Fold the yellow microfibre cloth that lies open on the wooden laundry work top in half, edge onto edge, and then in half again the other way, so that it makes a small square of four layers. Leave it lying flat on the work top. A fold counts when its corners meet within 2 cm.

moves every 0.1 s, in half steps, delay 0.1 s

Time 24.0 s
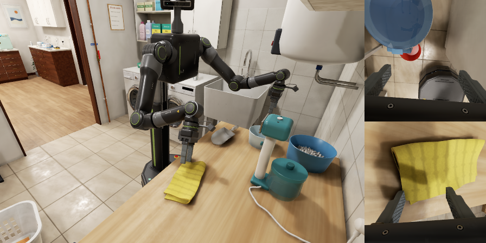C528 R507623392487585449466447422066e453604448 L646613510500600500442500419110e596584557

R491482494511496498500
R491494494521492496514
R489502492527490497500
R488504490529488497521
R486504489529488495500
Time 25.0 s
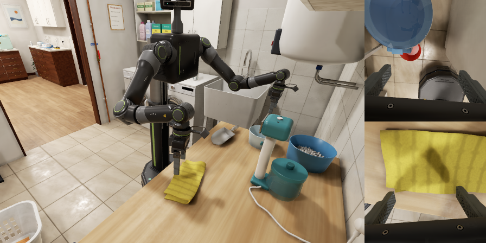C528 R501623385498600491479491403099e441583429 L646613510500600500442500419110e596584557

R492498497513496498500
hold
hold
hold
R499510504
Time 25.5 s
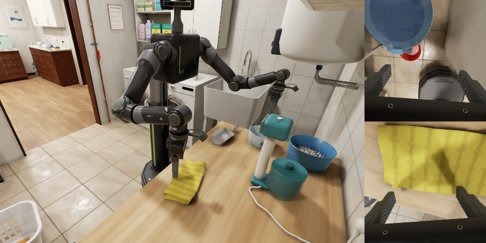C528 R500623385499600497481497402099e441581428 L646613510500600500442500419110e596584557

R499520504
R499524504
R499522504
R499512504
R498502502500498500504
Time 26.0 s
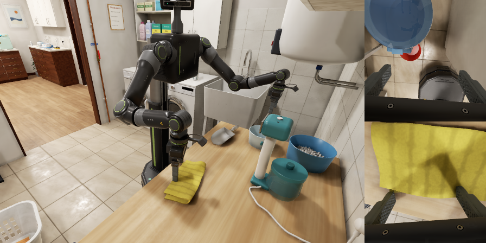C528 R500628385499600497481496402099e442584430 L646613510500600500442500419110e596584557

R498504500
R498504498500500500508
hold
R496502497
R496504497
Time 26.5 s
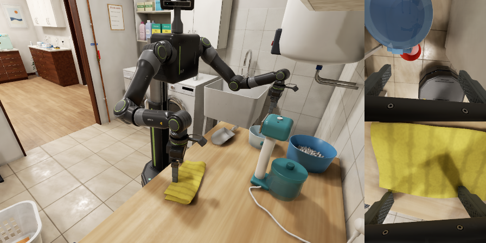C528 R500628384499600496482496402107e442584430 L646613510500600500442500419110e596584557

R498504500
hold
hold
R500482502
R499464504500498500490
R503468509498490500490
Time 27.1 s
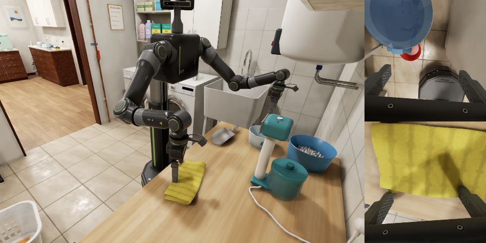C528 R500626384499600497482497402107e442583429 L646613510500600500442500419110e596584557

R506480513498480500485
R506488513498470500500
R506494513498466500486
R506498513498466500500
R508498514498466498481
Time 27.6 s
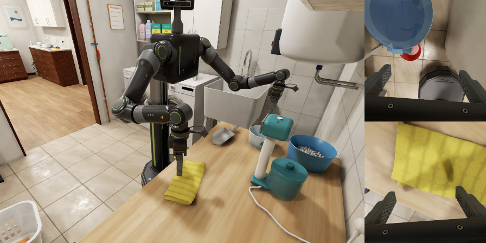C528 R501622386500600495503495400093e441582428 L646613510500600500442500419110e596584557

R508498514498466498500
R507498516496466499492
R507498517496464499500
R507500516498466500491
R507500516498466498500
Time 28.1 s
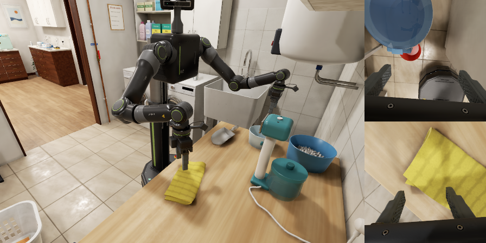C528 R504622390503600493535493407066e440583430 L646613510500600500442500419110e596584557

R507498516498466498491
R507498516498466500500
R509498516498466500491
R507500516498466500500
R507500516496466499493
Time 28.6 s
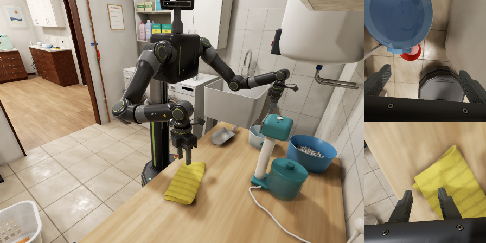C528 R506622393507600494564491423039e440585431 L646613510500600500442500419110e596584557

R507498516496468497500
R506498513498472498500
R503498509500482500500
hold
hold
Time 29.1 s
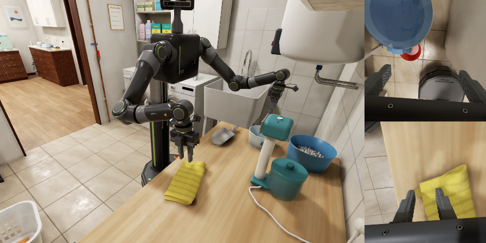C528 R508623396509599494582489443032e439586432 L646613510500600500442500419110e596584557

hold
R501502506498492500500
R503508509498482498500
R503510509498478498500
R501512506498478498500
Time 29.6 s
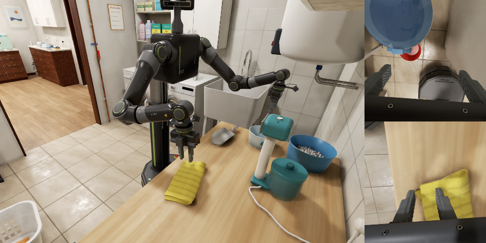C528 R508624397510599494585488449032e439587433 L646613510500600500442500419110e596584557

R499518504
R499522504500496500500
R499514504
R499504504500500500493
hold
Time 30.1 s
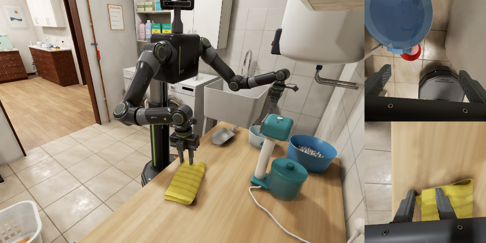C528 R509628397512599494590487459032e439589435 L646613510500600500442500419110e596584557

R497504506500500498500
R495504505499500496490
R495504505499502494490
R493504505499502496496
R493504505499500496503
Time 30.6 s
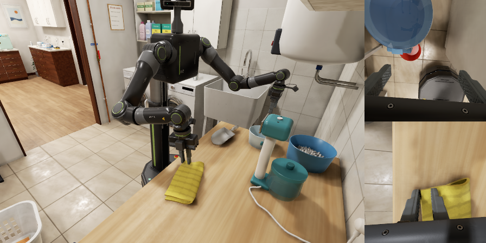C528 R508628398515599493590484459017e436588435 L646613510500600500442500419110e596584557

hold
hold
hold
hold
hold
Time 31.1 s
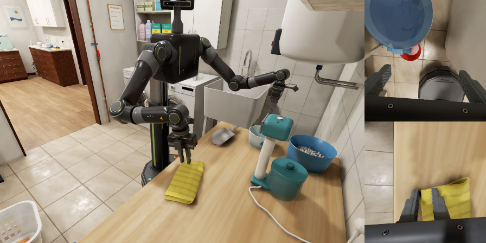C528 R508628398516598492590482459020e434587435 L646613510500600500442500419110e596584557

hold
R495506503500502500496
R493506505500500498490
R493506505499500496490
R493506505497502493490
hold
R493506505
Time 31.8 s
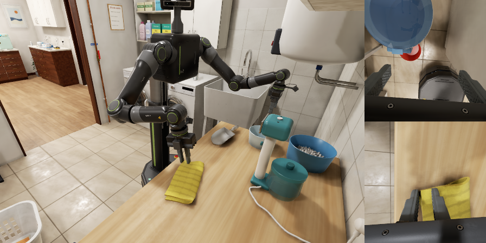C528 R507628398520597490589478460020e431586436 L646613510500600500442500419110e596584557

hold
hold
hold
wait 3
R498488502502500500504
R498468500502500500515
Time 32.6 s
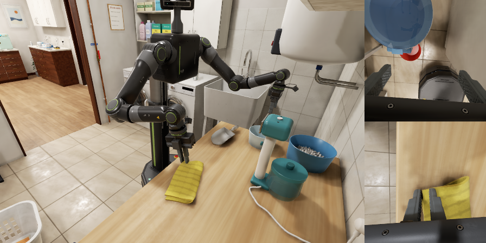C528 R507628398520597490589477459012e431586436 L646613510500600500442500419110e596584557

R495452491500504500500
R493448483502510500520
R493462483504520501500
R493480483506528503504
R494490479508532503500
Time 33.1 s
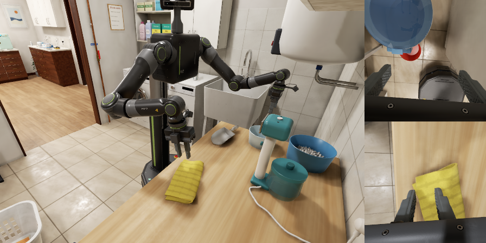C528 R506618394519598491584479449034e430577429 L646613510500600500442500419110e596584557

R493492472508534503503
R491490468508536503500
R489490470508534503504
R489490470506534503500
R489490470506534503504
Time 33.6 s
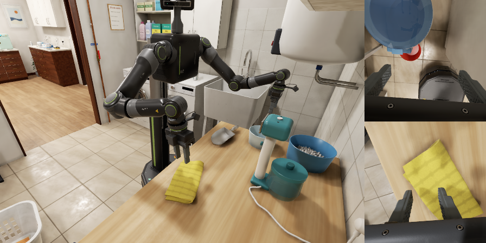C528 R504616386513599493566486426041e434576427 L646613510500600500442500419110e596584557

R491490470508534503500
R491492470508534503503
R491492470506534503500
R491490468506534503504
R491490470508534503500
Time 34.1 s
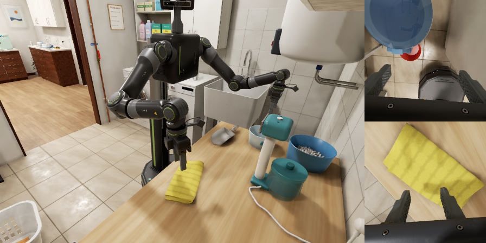C528 R501614376508600497535494407052e440573423 L646613510500600500442500419110e596584557

R491490470508534503503
R491490470506534503500
R491490470506534503504
R491490470508534503500
R491490470507534505503
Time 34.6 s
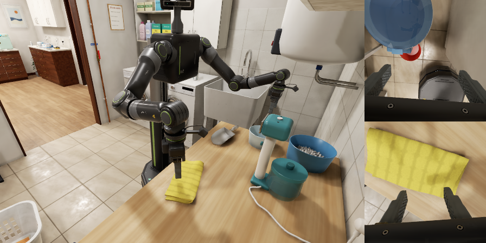C528 R499612367505600502503502400059e448570419 L646613510500600500442500419110e596584557

R491490470505534505500
R491490472506532503504
R491490472506532503500
R492490474506530503500
R496494487504518501500
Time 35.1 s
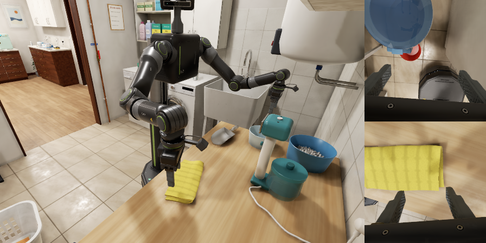C528 R497610359503600507474508404066e455567416 L646613510500600500442500419110e596584557

hold
hold
hold
R491524503500494500482
R484550499502488500465
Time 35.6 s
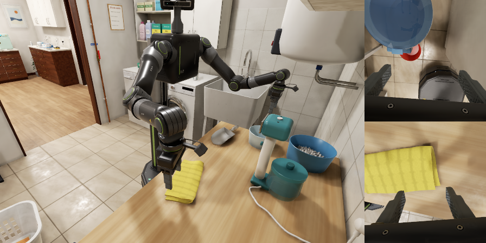C528 R496610356503600509467509406066e458566415 L646613510500600500442500419110e596585557

R482558499504486499500
R486552500502488498500
R491542503
R493530503500498500500
R497524504
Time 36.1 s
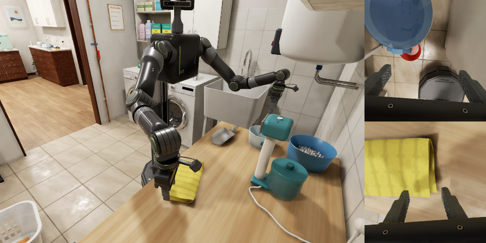C528 R493624355503599512476512404045e460569416 L646613510500600500442500419110e596584557

R499522504
R499514504
R499504504500500500495
hold
R498506502502500500490
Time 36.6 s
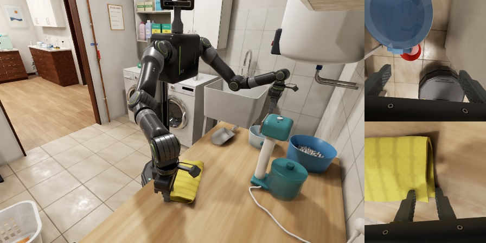C528 R493628355503599512476512404031e462570417 L646613510500600500442500419110e596584557

R498504502504500499500
R498504502504500499500
R496504499504500499500
R496504499
R498506500502500500500
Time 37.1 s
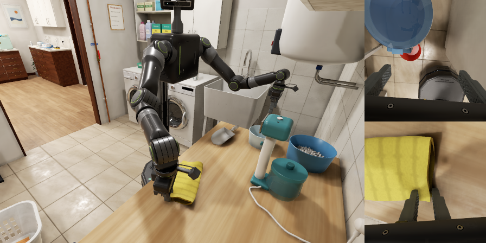C528 R493628355504599516477516404021e466567415 L646613510500600500442500419110e596584557

hold
hold
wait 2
R497506504500502500494
R496506501
hold
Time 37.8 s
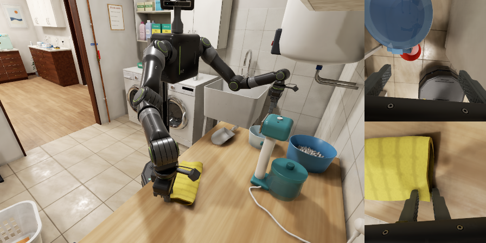C528 R492628354504599517477517404021e468565415 L646613510500600500442500419110e596584557

hold
hold
hold
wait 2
R499490506500500502503
R501472506498500502527
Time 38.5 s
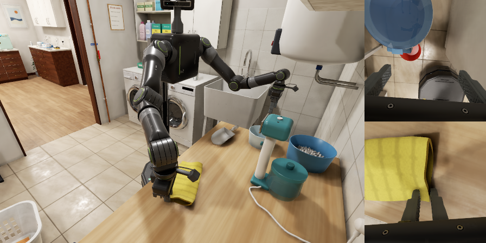C528 R492628354504599517477517404016e468565415 L646613510500600500442500419110e596584557

R509448508494502501500
R516428513491504503540
R520422516489504502540
R518430513492504501500
R509460508496502501500
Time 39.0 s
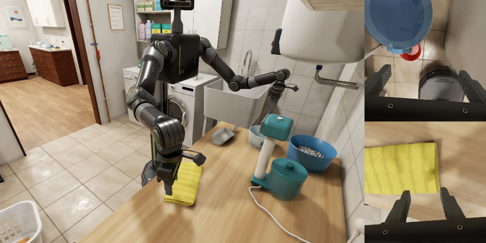C528 R496612355503600509474510404062e460565415 L646613510500600500442500419110e596585557

hold
hold
R499498504
R501500504
R508522501
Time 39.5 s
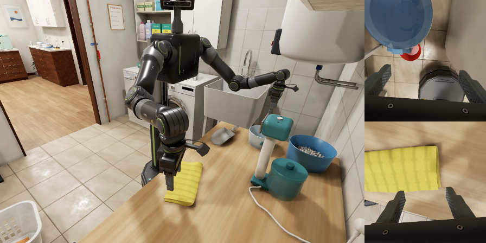C528 R497609355502600509473509404066e460565415 L646613510500600500442500419110e596584557

R514544498500498500500
R514556498500496500500
R513554498
R508544501
R501534504
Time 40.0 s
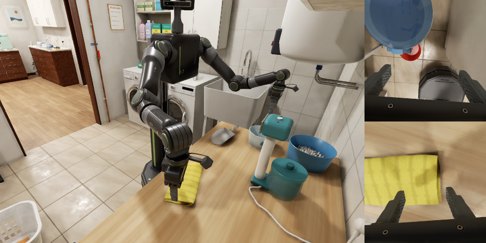C528 R501622354502600509475509404066e467569416 L646613510500600500442500419110e596584557

R497530504
R497528504
R499516504
R499508506500500500491
R499508504500500500500
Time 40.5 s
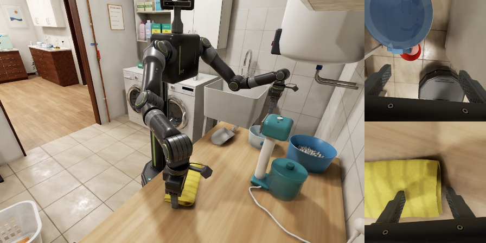C528 R500628354502600508475509403066e469569416 L646613510500600500442500419110e596584557

hold
hold
R499508506500500500490
hold
R498508502498500500497
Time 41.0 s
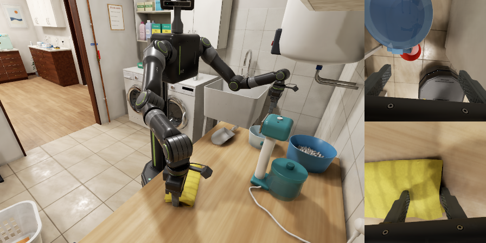C528 R501628354502600509475509404048e470569416 L646613510500600500442500419110e596584557

R498508502498500500490
R498508502
hold
R498508502498500502490
hold
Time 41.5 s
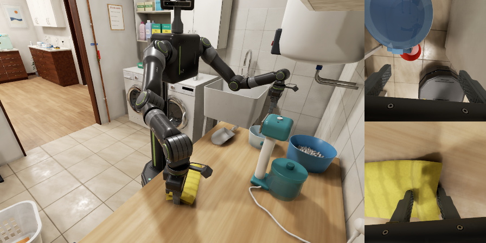C528 R501628355503600509476510403039e469569416 L646613510500600500442500419110e596584557

hold
R496510499
R496510499498500500490
R496510501498500500490
R496510501498502502490
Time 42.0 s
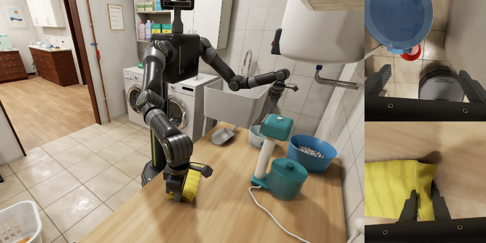C528 R501628355503600509476510403021e470569416 L646613510500600500442500419110e596584557

hold
hold
hold
hold
hold
R496512501500500500493
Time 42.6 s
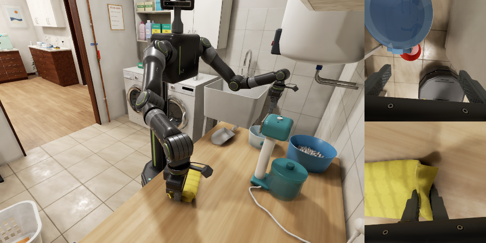C528 R501628355502600509475509404017e470570416 L646613510500600500442500419110e596584557

hold
hold
R497502504487500504506
R500492510479500506500
R501482516473500505500
